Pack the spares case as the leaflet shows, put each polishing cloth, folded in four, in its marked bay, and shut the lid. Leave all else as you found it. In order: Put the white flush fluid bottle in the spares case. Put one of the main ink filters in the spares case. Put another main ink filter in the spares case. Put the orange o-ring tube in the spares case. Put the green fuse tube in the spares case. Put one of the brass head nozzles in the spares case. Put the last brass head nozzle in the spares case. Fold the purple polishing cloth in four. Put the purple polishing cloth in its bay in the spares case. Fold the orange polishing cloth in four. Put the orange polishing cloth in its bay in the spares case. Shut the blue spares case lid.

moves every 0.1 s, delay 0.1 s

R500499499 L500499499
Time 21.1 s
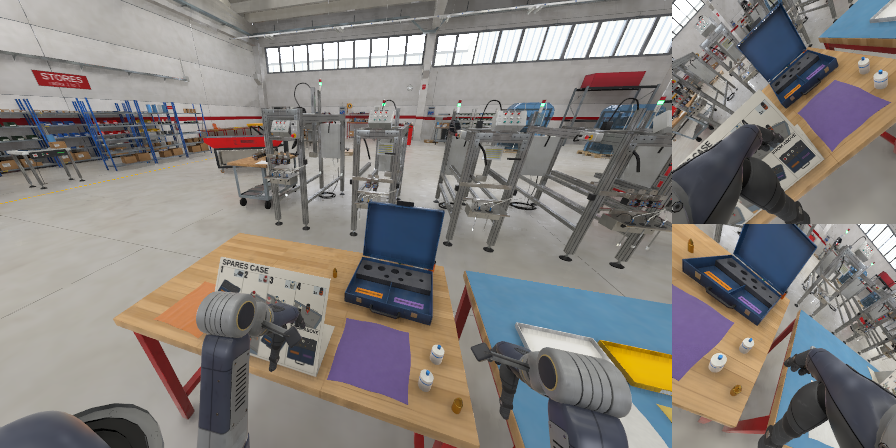C526 R590632322500600500538500592096t515488623i521606624m504606625r487607622l472604602e570636246 L472624340500600500462500408096t515512623i521394624m504394625r487393622l472396602e457639281 E523526

L489499502501500500500
L472498506502500499500
L461498509503500499500
L459499510503500499500
L460498510503500499500
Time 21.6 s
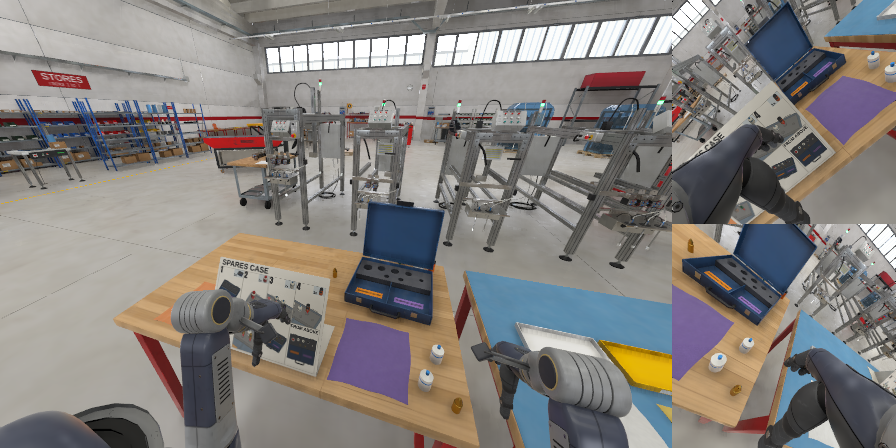C526 R590632322500600500538500592096t515488623i521606624m504606625r487607622l472604602e570636246 L460623343501600503462503408096t515512623i521394624m504394625r487393622l472396602e455639282 E523526

R500500499 L461496511503500499500
L461496511503500499500
L461496510503500499500
L460497510503499499500
L459498510503499499500
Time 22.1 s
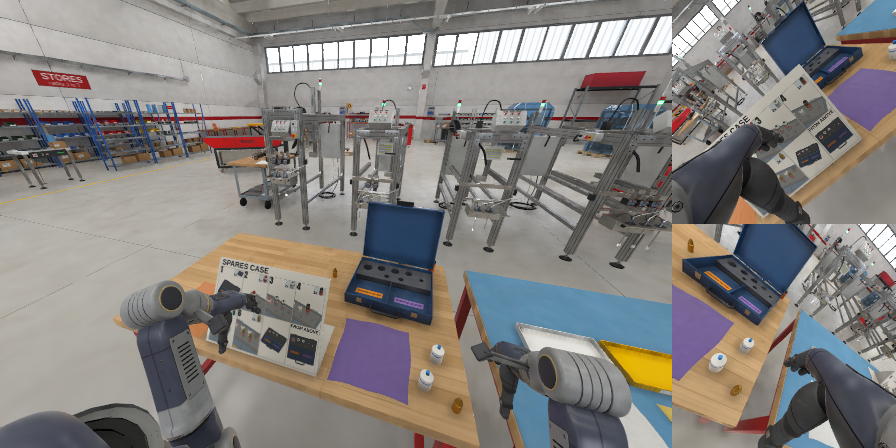C526 R590632322500600500538500592096t515488623i521606624m504606625r487607622l472604602e570636246 L438622349504600508461509408096t515512623i521394624m504394625r487393622l472396602e448636288 E523526

L459498510503500499500
L460497511503500499500
L462496510503500500500
L462496508503500500500
L461496508503500499500
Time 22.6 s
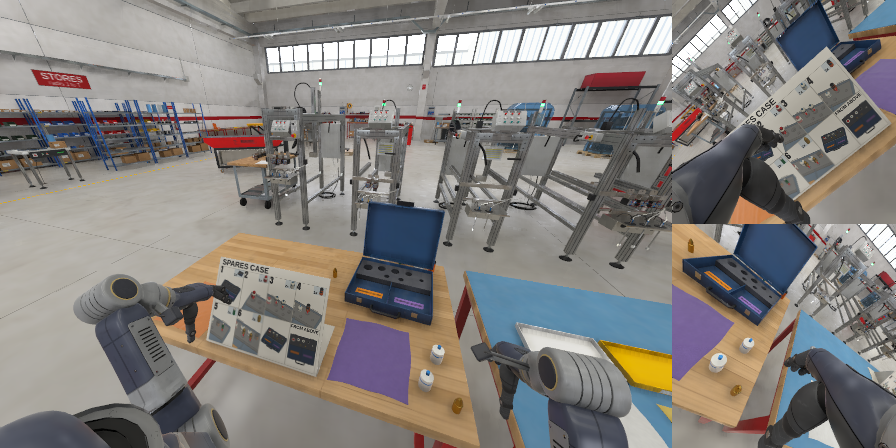C526 R590632322500600500538500592096t515488623i521606624m504606625r487607622l472604602e570636246 L416621356506599513462515409096t515512623i521394624m504394625r487393622l472396602e439631294 E523526

L459496508503499499500
L458496509503499499500
L458497510504500499500
L469497508
hold
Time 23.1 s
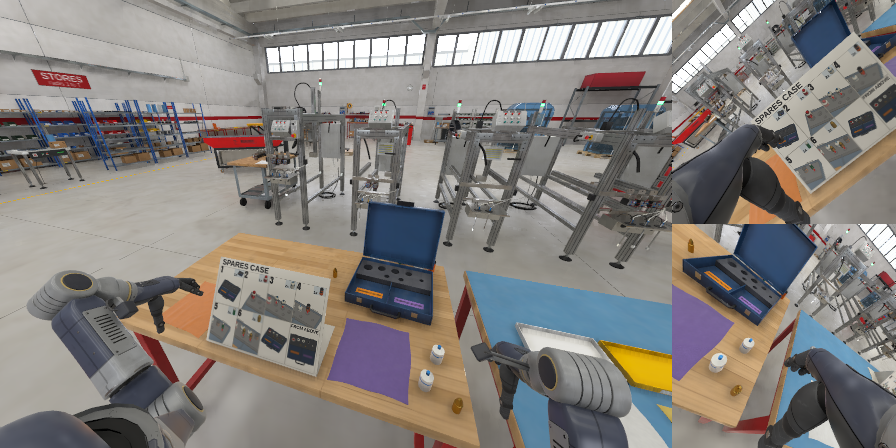C526 R590632322500600500538500592096t515488623i521606624m504606625r487607622l472604602e570636246 L393619362509598519463521410096t515512623i521394624m504394625r487393622l472396602e427622299 E523526

L499498499
hold
L501499499
hold
B501500502
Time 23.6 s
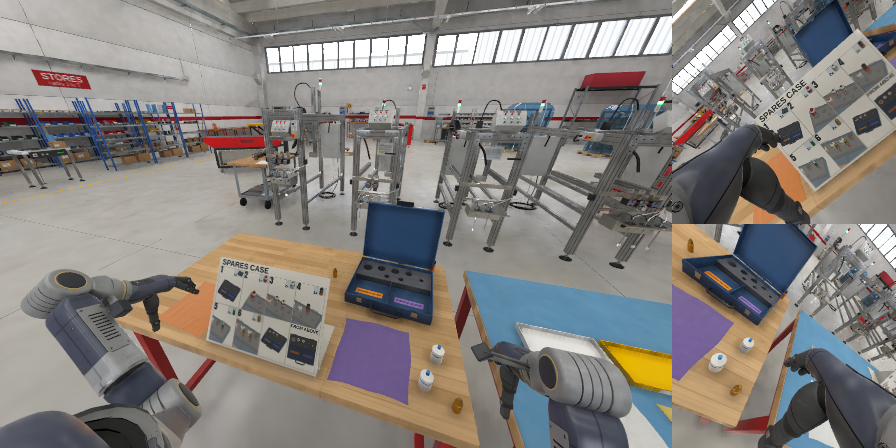C526 R590632322500600500538500592096t515488623i521606624m504606625r487607622l472604602e570636246 L391619362508598519463521410096t515512623i521394624m504394625r487393622l472396602e425621300 E523526

B507501511
B518503526
B529505543
B537506555
B541507562
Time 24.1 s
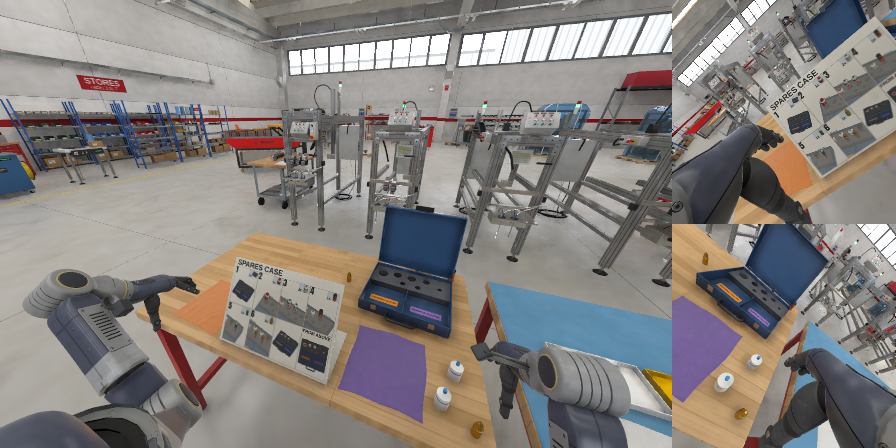C526 R590631323500600500538500592096t515488623i521606624m504606625r487607622l472604602e570636244 L391619363508598520463521410096t515512623i521394624m504394625r487393622l472396602e427621301 E523526

B542507563
B539507559
B532506550
B523504536
B512502519
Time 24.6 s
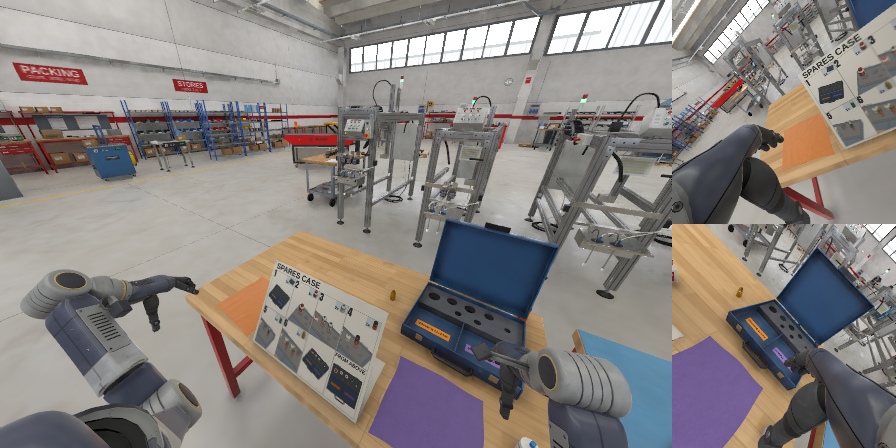C526 R590632322500600500538500592096t515488623i521606624m504606625r487607622l472604602e570636242 L391619361508598519463521410096t515512623i521394624m504394625r487393622l472396602e426621298 E523526

hold
hold
hold
hold
L501501502
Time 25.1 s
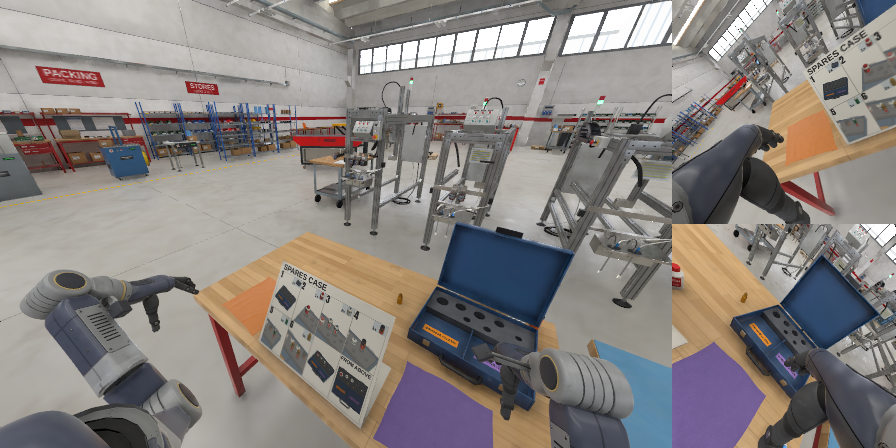C526 R590631322500600500538500592096t515488623i521606624m504606625r487607622l472604602e570636247 L391619362508598519463521410096t515512623i521394624m504394625r487393622l472396602e425621301 E523526

hold
hold
hold
hold
hold
